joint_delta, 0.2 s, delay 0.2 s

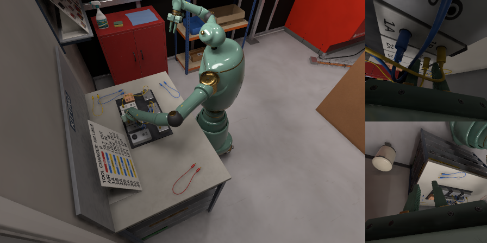R joints 117 76 -82 98 -103 117 -81, 451 -373 1155, 15 41 -90, -94 33 -1, 26. L joints 89 66 -97 81 126 -43 -28, 607 386 920, 53 -42 -74, 62 78 1, 26. Torso joints 304. Base. Camera 47 1158 2020, 12 -59 -80, -98 -20 0

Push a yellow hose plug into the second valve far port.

R500501500500500500500500 L536555512552500448537501 B500500500
